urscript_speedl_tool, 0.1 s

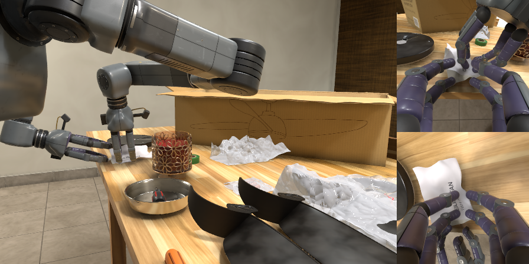R -240 274 1051, 4 96 28, 23 26 -94, 12, tips 22 -15 176, 22 15 176, -22 14 175, -22 -15 176. L -314 262 1055, 92 28 29, 33 -11 -94, 30, tips 22 25 176, 22 -24 176, -22 -25 176, -22 24 176. Camera 296, 0 18 98, 100 0 0

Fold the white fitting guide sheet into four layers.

speedl(in_tool([0.006, 0.009, -0.001, 0.00, 0.00, 0.00]), a=5) # right
rq_move(235) # right
set_thumb([0.000, 0.000, 0.000]) # right
set_index([0.000, 0.000, 0.000]) # right
set_middle([0.000, 0.014, 0.003]) # right
set_ring([0.000, 0.000, 0.000]) # right
speedl(in_tool([0.000, 0.000, 0.000, 0.00, 0.00, 0.00]), a=5) # left
rq_move(205) # left
set_thumb([0.000, 0.000, 0.000]) # left
set_index([0.000, 0.000, 0.000]) # left
set_middle([0.000, 0.000, 0.000]) # left
set_ring([0.000, 0.000, 0.000]) # left
